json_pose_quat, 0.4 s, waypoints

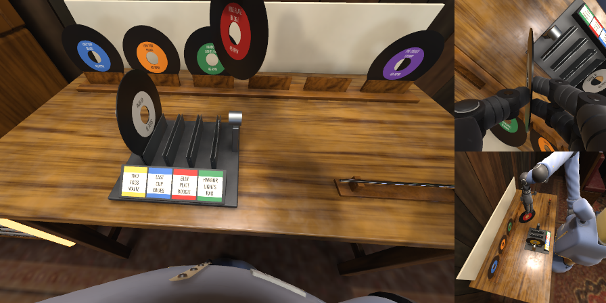R 523 48 1082, -4 4 -100, -71 70 6, 0, tips 0 -10 175, 15 9 177, -15 9 177. Base. Head 8 50. Camera 129 8 1117, 64 9 -77, 14 -99 0
{"arm": {"position": [0.523, 0.048, 1.082], "rotation": [0.011, 0.384, -0.923, -0.026], "gripper": 0.000, "thumb": [0.000, -0.010, 0.175], "index": [0.015, 0.009, 0.177], "middle": [-0.015, 0.009, 0.177]}, "base": [0.000, 0.000, 0.000], "head": [0.141, 0.871]}

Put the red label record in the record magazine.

{"arm": {"position": [0.450, 0.101, 1.078], "rotation": [0.005, 0.158, -0.987, -0.028], "thumb": [0.000, 0.001, 0.170], "index": [0.015, 0.000, 0.173], "middle": [-0.015, 0.000, 0.173]}}
